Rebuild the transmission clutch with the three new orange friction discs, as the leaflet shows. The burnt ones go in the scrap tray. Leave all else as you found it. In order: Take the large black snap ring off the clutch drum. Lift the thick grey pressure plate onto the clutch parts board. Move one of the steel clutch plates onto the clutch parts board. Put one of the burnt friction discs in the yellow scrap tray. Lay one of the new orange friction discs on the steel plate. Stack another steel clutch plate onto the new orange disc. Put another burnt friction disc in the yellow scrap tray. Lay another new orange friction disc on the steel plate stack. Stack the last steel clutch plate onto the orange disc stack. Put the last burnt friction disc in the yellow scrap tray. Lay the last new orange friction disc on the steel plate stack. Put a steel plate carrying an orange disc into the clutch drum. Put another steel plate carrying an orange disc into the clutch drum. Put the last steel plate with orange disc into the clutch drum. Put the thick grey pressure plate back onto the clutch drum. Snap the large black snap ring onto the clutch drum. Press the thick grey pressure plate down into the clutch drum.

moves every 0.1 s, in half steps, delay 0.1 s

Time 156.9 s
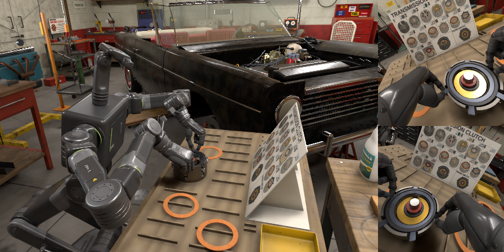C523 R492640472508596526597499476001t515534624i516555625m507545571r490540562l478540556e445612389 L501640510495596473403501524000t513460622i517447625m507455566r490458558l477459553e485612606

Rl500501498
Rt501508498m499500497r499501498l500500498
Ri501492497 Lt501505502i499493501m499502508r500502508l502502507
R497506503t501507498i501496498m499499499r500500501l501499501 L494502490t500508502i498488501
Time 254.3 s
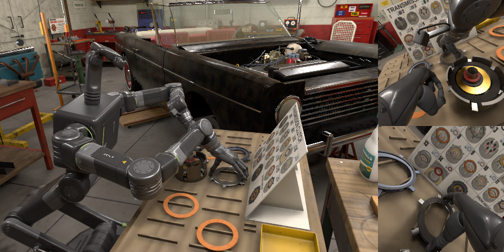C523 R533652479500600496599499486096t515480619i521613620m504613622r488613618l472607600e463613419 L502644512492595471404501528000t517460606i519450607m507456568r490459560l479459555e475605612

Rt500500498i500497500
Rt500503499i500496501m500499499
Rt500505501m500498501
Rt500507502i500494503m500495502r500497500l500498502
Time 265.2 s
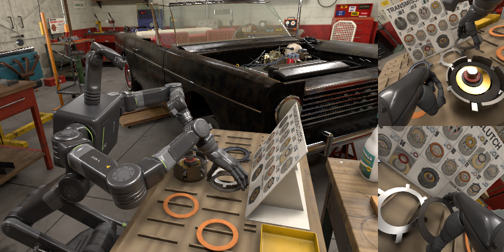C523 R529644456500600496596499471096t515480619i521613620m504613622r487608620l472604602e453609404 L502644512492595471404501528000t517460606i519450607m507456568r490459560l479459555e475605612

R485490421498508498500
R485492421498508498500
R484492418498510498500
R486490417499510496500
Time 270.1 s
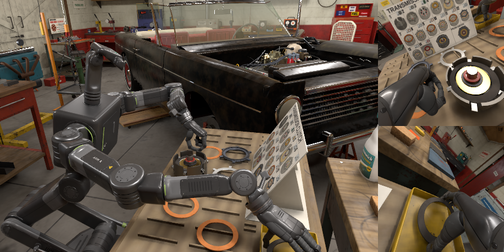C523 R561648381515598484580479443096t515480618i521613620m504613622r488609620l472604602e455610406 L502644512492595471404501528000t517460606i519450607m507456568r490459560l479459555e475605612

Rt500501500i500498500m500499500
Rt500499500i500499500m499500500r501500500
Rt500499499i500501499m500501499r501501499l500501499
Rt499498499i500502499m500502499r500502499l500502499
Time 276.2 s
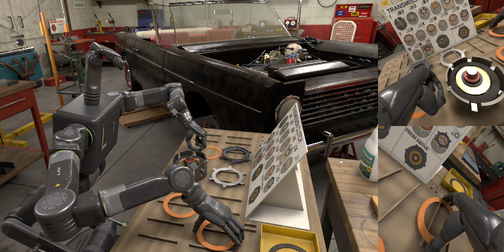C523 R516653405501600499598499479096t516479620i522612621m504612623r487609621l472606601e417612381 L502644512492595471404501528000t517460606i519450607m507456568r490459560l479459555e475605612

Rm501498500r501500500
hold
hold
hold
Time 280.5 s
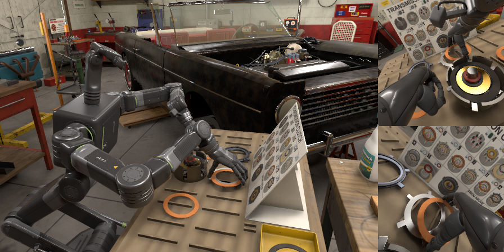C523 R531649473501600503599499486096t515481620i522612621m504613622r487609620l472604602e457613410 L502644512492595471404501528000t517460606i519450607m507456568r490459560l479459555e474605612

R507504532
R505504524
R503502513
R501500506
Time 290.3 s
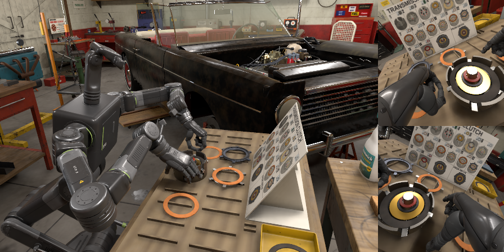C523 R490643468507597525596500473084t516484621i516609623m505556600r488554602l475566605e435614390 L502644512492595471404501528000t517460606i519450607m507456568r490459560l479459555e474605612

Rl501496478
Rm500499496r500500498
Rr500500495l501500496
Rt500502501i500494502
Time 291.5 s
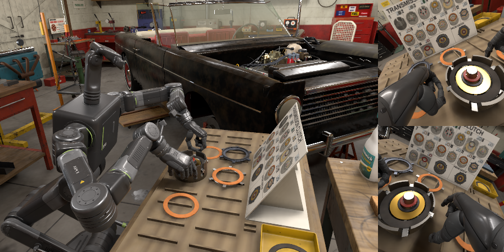C523 R490644468507597525596500473055t515498624i515592626m506544574r490540566l479539560e435615390 L502644512493596472404501528000t517460606i519450607m507456568r490459560l479459555e475605611

R499504504i500495493 L498500500502500498500
R499504504t500504497i500496492 L498500502
Rt500504494i500496492 L496502499
R500502502t500505492i500496492 L498502500502500500500
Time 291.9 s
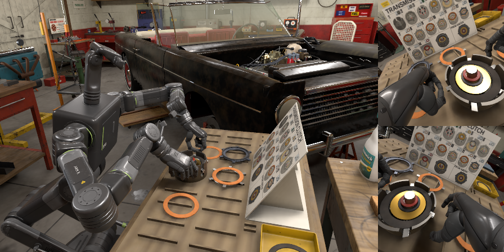C523 R490645469507597525596500473045t515504624i515584619m506544574r490540566l479539560e435615390 L502645512493596473404501528000t517460606i519450607m507456568r490459560l479459555e475605611

R500502502t499503494i500496493
R500504502t500505491i501496494 L500500502502500498500
Rt500505492i501496497 L498500502
R497502503t501505493i501496499 L498502502
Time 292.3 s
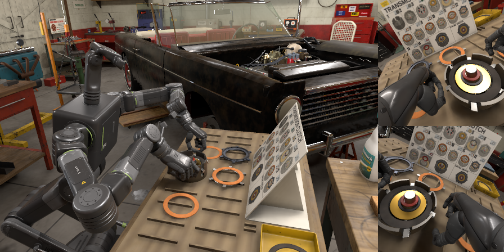C523 R490646469507597525596500473036t515510615i516579609m506544574r490540566l479539560e436616390 L502645512493596474404501528000t517460606i519450607m507456568r490459560l479459555e476605610

Rt500505496i500495500
Ri500495500 L498500500502500500500
R498498502t501504499i501495500 L498498500
Rt501504499i501495500
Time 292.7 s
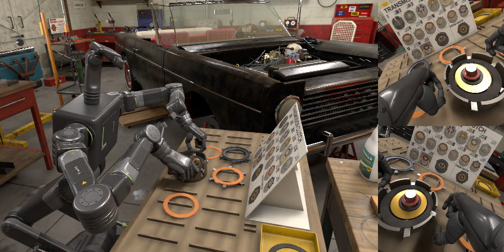C523 R490646469507597525596500473027t515517607i516573608m506544574r490540566l479539560e436616390 L502646512493597475404501528000t517460606i519450607m507456568r490459560l479459555e476605610

Rt501505499i501495500
Ri500495500
Rt500503500i500495500
Rt500504500i500495500
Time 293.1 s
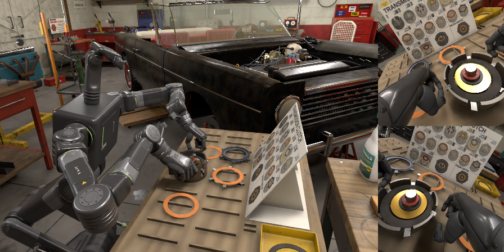C523 R490646469507597525596500473018t517522606i518567608m506544574r490540566l479539560e436616390 L502646512493597476404500528000t517460606i519450607m507456568r490459560l479459555e476605609

Rt501504500i501495500
Rt501504500i501495500
Rt501504500i501495500
Rt500504500i500495500
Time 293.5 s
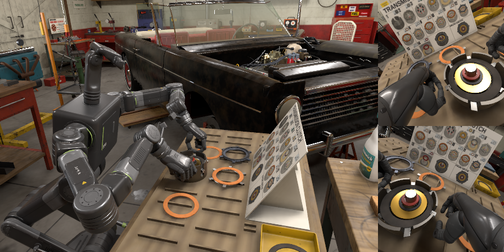C523 R490646469507597525596500473012t517526606i518562608m506543574r490540566l479539560e436616390 L502646512493597475404500528000t517460606i519450607m507456568r490459560l479459555e476605609

Rt500504500i500495500
Rt500504500i500495500
Rt500504500i501495499
Rt500504500i501496499
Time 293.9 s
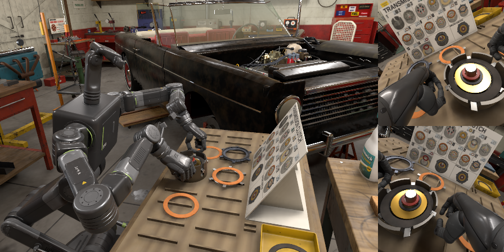C523 R490646469507597525596500473003t517532606i519555608m506543574r490540566l479539560e436616390 L502646512493597475404500528000t517460606i519450607m507456568r490459560l479459555e476605609

Rt500504500
Rt500504500
R500500500500500498500t500504500 L498500502498500500500
R500502500502500498500t500504500
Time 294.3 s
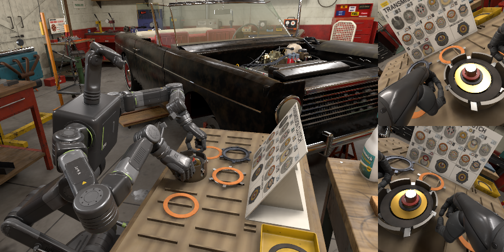C523 R490646469507597525596500473000t517537607i520551608m506543574r490540566l479539560e436616390 L502646512493597475404500528000t517460606i519450607m507456568r490459560l479459555e476605609

R498502502504500499500t500505500 L498502500496500501500
R498502502506500499500t500501499 L498502500494500501500
R498504502507500497500t500502498i500497499m500500498r500500498l500500499 L498504500493500503500
R498504502507500497500m500500497r500500497l500500497 L498502500493500503500
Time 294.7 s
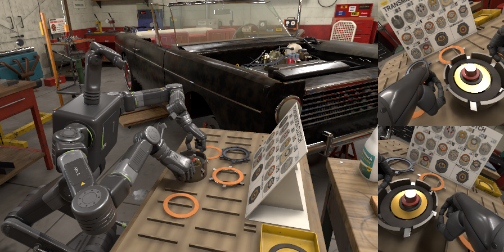C523 R490647469507596527596500473000t517540607i519552608m506544574r490540566l479539560e434617390 L502647512493596473404501528000t517460606i519450607m507456568r490459560l479459555e475606610

R498504502505502497500m500500497r500500497 L498502500493500503500
R498502502505502497500t501502499m500500497r500500497l501501498 L498502502494502501500
R497502503504500499500m500500497r500501498l500501498 L498502502
R498500502r500501498 L498500502498500500500
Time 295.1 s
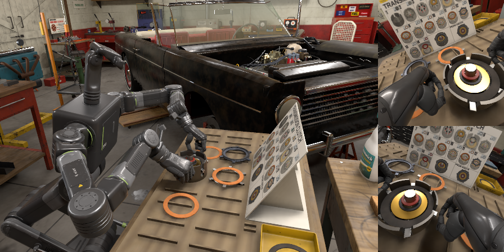C523 R490648470509595531596500472000t517539606i519551608m506544571r490540563l479539557e432618389 L502648511491595469404500529000t517460606i519450607m507456568r490459560l479459555e474608612

Rl500500499
hold
hold
R497498503 L498498500
L498498498
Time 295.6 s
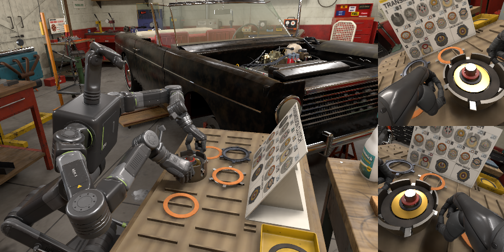C523 R490648470509594532596500472000t517539606i519551608m506544569r490541561l478540555e431618388 L502648511491594468404501529000t517460606i519450607m507456568r490459560l479459555e474608612

R499498506 L497498495
R501496506 L497498495
R501496506 L497498495
R501496506 L497498495
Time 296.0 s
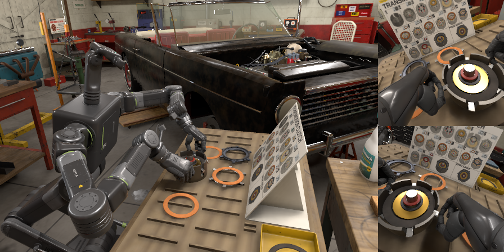C523 R490648471509594532596500472000t518539606i519551608m506544569r490541561l478540555e432618389 L502648510491594468404501529000t517460606i519450607m507456568r490459560l479459555e475609612

R501498506t500502499 L497498495
R500498508 L495498493
hold
R500498508
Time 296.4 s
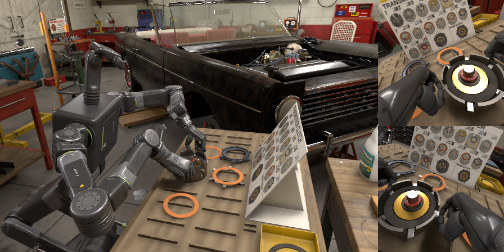C523 R490648471509594532596500472000t517540606i519550607m506544569r490541561l478540555e433618389 L501647510491594468404501528000t517460606i519450607m507456568r490459560l479459555e475609611

L495500495
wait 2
L495498495
R499496506 L497496495
R499492506 L497494495
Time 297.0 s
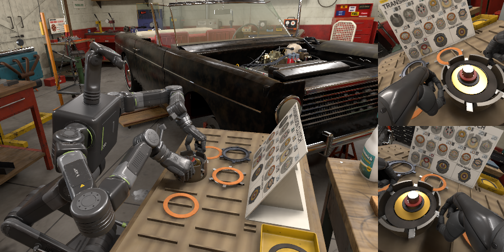C523 R490648472509594532596500472000t517540606i519550607m506544569r490541561l478540555e434619390 L501648509491594468404501528000t517460606i519450607m507456568r490459560l479459555e475609611

R499490506 L495490495
R499488504 L495486495
R499486504 L495486495
R499486504 L495486497
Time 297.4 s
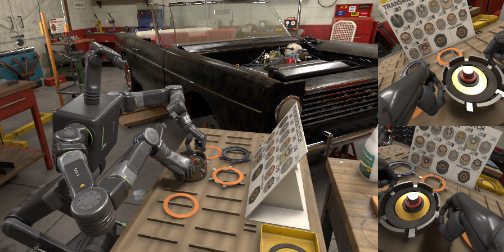C523 R490647471509594532596500472000t517540606i519550607m506544569r490541561l478540555e434618390 L501646510491594468404501528000t517460606i519450607m507456568r490459560l479459555e475608611

R499488504 L495486497
R499490504 L497486497
R499492504
hold
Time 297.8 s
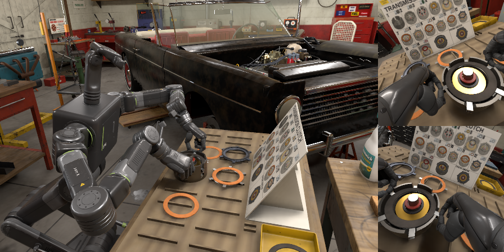C523 R490645471509594532596500472000t517540606i519550607m506544569r490541561l478540555e434617390 L501645510491594468404501528000t517460606i519450607m507456568r490459560l479459555e475607611

hold
hold
R499494504 L497494495
R499492504 L497492495
R499488504500500498500 L497488497
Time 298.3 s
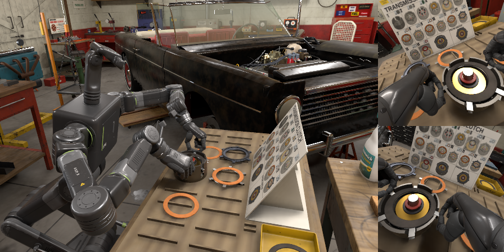C523 R490645471509594532596500472000t517540606i519550607m506544569r490541561l478540555e434617390 L501644510491594468404501528000t517460606i519450607m507456568r490459560l479459555e475607610

R499486504 L495486497498502498500
R499484504499500496500 L497484497
R499482506 L497482497498500498500
R499480506 L497478497499500496500
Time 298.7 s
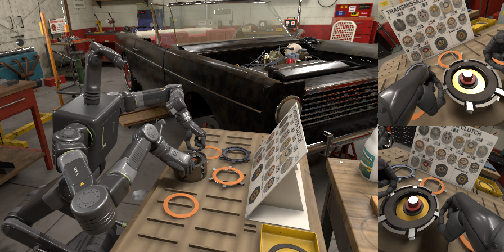C523 R490643471511594532596498472000t517540606i519550607m506544569r490541561l478540555e435616390 L501642510492594467404502529000t517460606i519450607m507456568r490459560l479459555e475606611

R499478504499500496500 L497476495497500495500e500484498
R499476504 L497474495
R497474505499498496500 L495474495499502496500
R499476504499498496500 L497476495499502496500
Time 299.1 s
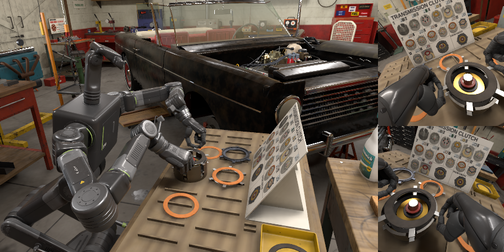C523 R491639471513594531596496471000t517540606i519550607m506544569r490541561l478540555e435615390 L502639509494594466404504528000t517460606i519450607m507456568r490459560l479459555e475604611

R503478503 L499476496499502496500
R510482500498500498500 L506480493
R518484500 L514484491498500498500
R528490496 L525490487
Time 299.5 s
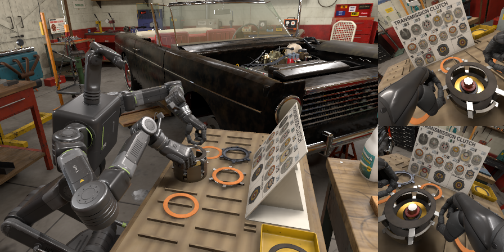C523 R492635471515594531596494472000t517540606i519550607m506544569r490541561l478540555e436613390 L503635509496594466404506529000t517460606i519450607m507456568r490459560l479459555e475602611

R534494495 L532494485
R537496492 L537498482
R539496492 L539498482
R541494491 L537496484
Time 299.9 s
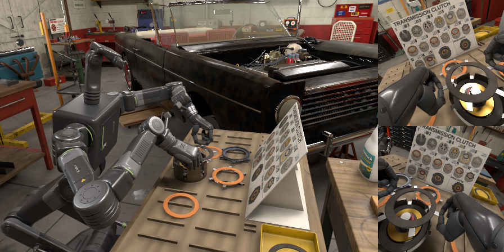C523 R499634468515594530596494472000t517540606i519550607m506544569r490541561l478540555e437613391 L511634506496594466404507528000t517460606i519450607m507456568r490459560l479459555e477603608

R541496493 L534496485
R541496493500500498500 L535496483
R541500493 L537496484e511494478
R539502492e509500506 L537496484
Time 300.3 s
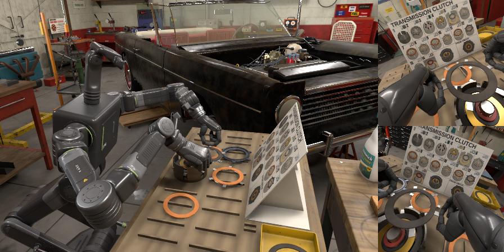C523 R508634466515594531596494472000t517540606i519550607m506544569r490541561l478540555e438613392 L519635504496594466404506528000t517460606i519450607m507456568r490459560l479459555e478603604

R541502493 L536496486
R539500492 L535496483
R539502492 L535502481
R539502490 L535502479
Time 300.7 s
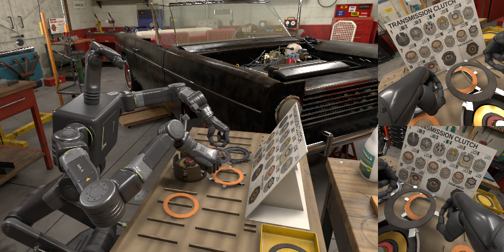C523 R516635463515594531596494472000t517540606i519550607m506544569r490541561l478540555e440614393 L527635502496594466404506528000t517460606i519450607m507456568r490459560l479459555e480602600

R539502492 L535502481
R534504495 L531504482
R531508497 L528506484
R525514500 L522512486
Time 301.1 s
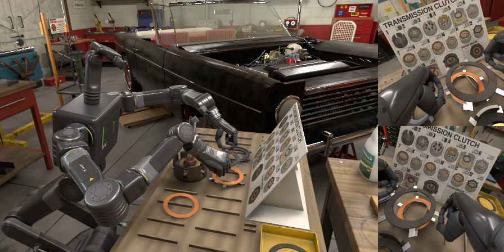C523 R524636461515594531596494472000t517540606i519550607m506544569r490541561l478540555e442614394 L535637499496594466404506528000t517460606i519450607m507456568r490459560l479459555e482604595

R516518500 L513516489
R510522502 L506522493
R505526505 L499524496
R501530506 L497528497
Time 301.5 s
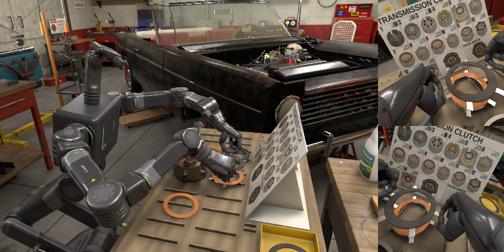C523 R527641459515594531596494472000t517540606i519550607m506544569r490541561l478540555e442616395 L538641498496594466404507528000t517460606i519450607m507456568r490459560l479459555e483606592

R499532506 L497530495
R497532505 L497530495
R499530506 L497530495
R499524506 L495524497e501508496
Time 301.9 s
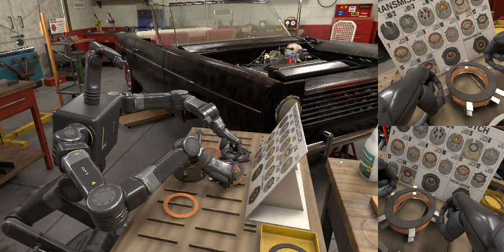C523 R527648459515594531596494472000t517540606i519550607m506544569r490541561l478540555e441619395 L538648498496594466404507528000t517460606i519450607m507456568r490459560l479459555e483610592

R499520506 L497518497
R498514508 L497512497
R499508506 L495508497
hold
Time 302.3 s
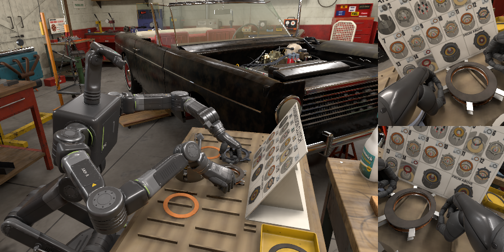C523 R527652460515594531596494472000t517540606i519550607m506544569r490541561l478540555e441621395 L538652498496594466404507528000t517460606i519450607m507456568r490459560l479459555e483611592

hold
hold
R498498508
L494496499
R496500509 L494498499
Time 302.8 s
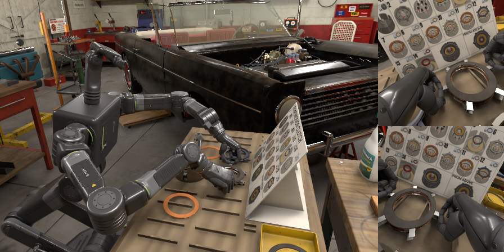C523 R527653459515594531596494472000t517540606i519550607m506544569r490541561l478540555e441621395 L538653498496594466404507528000t517460606i519450607m507456568r490459560l479459555e482612593

R496502509 L494498499
R496504507 L494500499
R497504505 L495500497
L495502497
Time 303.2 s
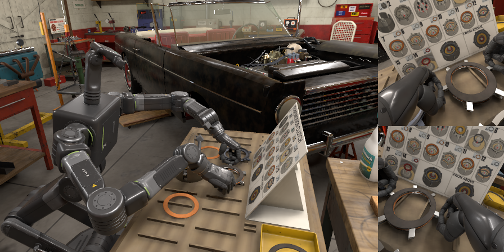C523 R527654460515594531596494472000t517540606i519550607m506544569r490541561l478540555e440622395 L538653498496594466404507528000t517460606i519450607m507456568r490459560l479459555e482612593

R497500505
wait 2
L497498497
R497500503 L498498500
L498498502502500498500
R498498502498498502500
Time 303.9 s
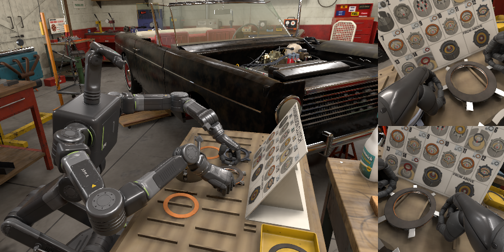C523 R527654460515594531596494472000t517540606i519550607m506544569r490541561l478540555e440622395 L538654498496594465404507529000t517460606i519450607m507456568r490459560l479459555e482613593

R496498499496500501500 L497498503504500499500
R496498499494500501500 L499498506505500497500
R497498497491500502500t501502499 L501498506507500497500
R495496495491500502500 L500498508509500498500
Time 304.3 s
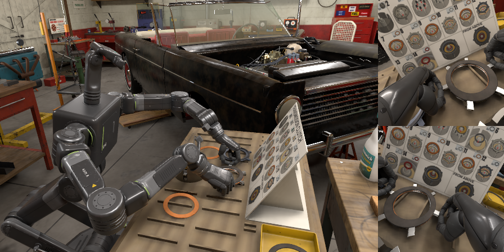C523 R526655459515595529596494472000t517540606i519550607m506544569r490541561l478540555e440622395 L538654498498595468404507529000t517460606i519450607m507456568r490459560l479459555e482612593

R495496493491500502500 L500498508509500498500
R497498495493500503500 L499498506507500497500
R498498498
hold
